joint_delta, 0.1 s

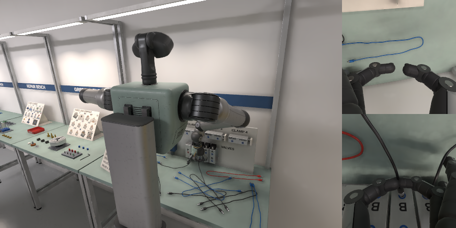R joints 67 20 -103 90 -61 -35 57, 508 -50 51, 26 3 -97, -13 99 -1, 0, tips 0 -8 128, 23 78 145, 0 4 130, -23 77 145. L joints 79 79 -91 98 -75 -3 -2, 457 501 203, 6 -3 -100, 34 94 0, 11, tips 0 15 129, 23 -101 130, 0 -14 131, -23 -101 130. Torso joints 924. Base. Camera -594 -458 793, 83 47 -31, 48 -88 -5

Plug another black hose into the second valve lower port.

R501497502490503504493500t500505497i500500500m500491494r500499500 L500499500498500500500501t500501500i500498499m500500500r500498499 B500500500
